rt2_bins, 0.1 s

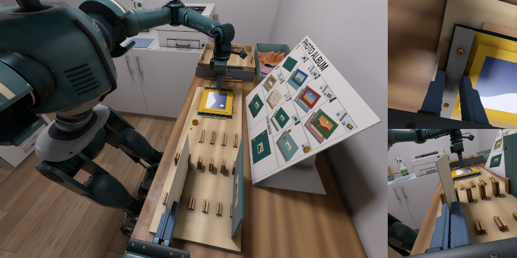R 393 -255 927, 0 100 0, 100 0 0, 0. L 440 309 897, 0 -1 -100, 1 -100 1, 21. Base. Camera 476 -388 1316, -15 69 -71, 98 20 -2

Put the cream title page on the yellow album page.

0 128 128 134 128 128 128 255 128 128 127 130 129 126 231 128 128 128
